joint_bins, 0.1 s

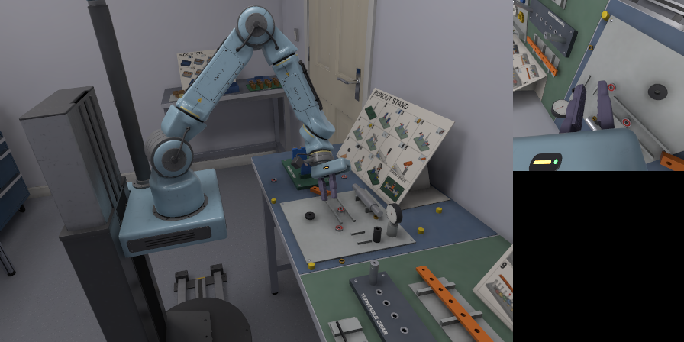R joints -16 40 -25 122 -62 43 -8, 462 -157 112, -12 -68 -72, -66 60 -46, 19. Torso joints 537. Base. Camera 165 -891 611, 13 88 -46, 98 -19 -8

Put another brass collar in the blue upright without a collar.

140 135 129 126 121 121 107 67 128 128 128 128
